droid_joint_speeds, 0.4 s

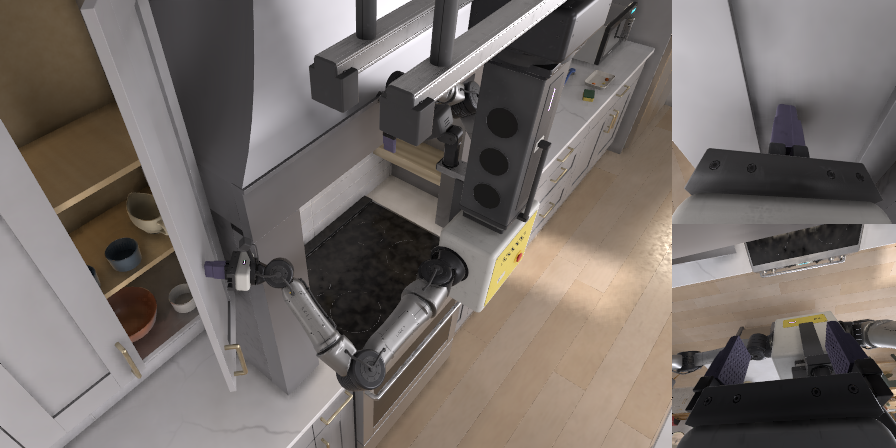R joints 144 3 -79 69 -39 116 -96, 305 58 951, 0 0 -100, 0 -100 0, 94. L joints 93 97 -54 100 34 -53 33, 405 726 897, 76 64 11, 65 -74 -20, 0. Torso joints 744. Base. Camera -413 1134 1892, 48 -52 -71, -76 -65 -4

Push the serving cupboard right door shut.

[0.00, 0.00, 0.00, 0.00, 0.00, 0.00, 0.00, 0.00, -0.03, -0.43, 0.09, -0.99, 0.83, 0.67, -1.08, 1.00, 0.000, 0.000, 0.000, 0.000]
